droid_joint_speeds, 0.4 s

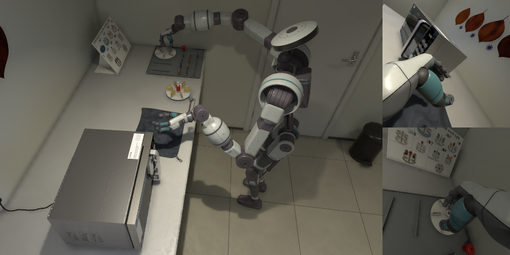R joints 114 34 -113 55 84 -50 41, 984 -348 132, -1 1 -100, 98 -22 -1, 43, tips 21 26 153, 34 90 154, 9 89 154. L joints 22 12 16 131 -19 -69 101, 647 481 191, 97 0 -26, 0 -100 0, 56, tips 21 -20 153, 34 -96 154, 9 -96 154. Torso joints 538. Base. Camera 40 1543 1439, 24 -64 -73, -93 -37 2

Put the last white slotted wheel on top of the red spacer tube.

[-0.30, -0.28, 0.19, -0.92, 0.31, 0.07, -0.65, 0.64, 0.000, 0.000, 0.000, 0.000, 0.000, 0.000, 0.000, 0.000, 0.000, 0.00, 0.00, 0.00, 0.00, 0.00, 0.00, 0.00, 0.53, 0.000, 0.000, 0.000, 0.000, 0.000, 0.000, 0.000, 0.000, 0.000, 0.000, 0.000, 0.000, 0.000]
